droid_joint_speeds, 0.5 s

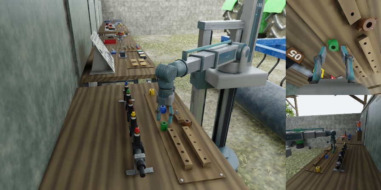R joints 55 91 108 108 0 -91 -20, 442 -552 69, 0 0 -100, 57 82 0, 44. Torso joints 651. Camera 1237 -783 568, -90 15 -41, 16 99 -1

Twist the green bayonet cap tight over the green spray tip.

[0.00, -0.10, 0.000, 0.000, 0.00, 0.10, 0.00, 0.55, 0.000]
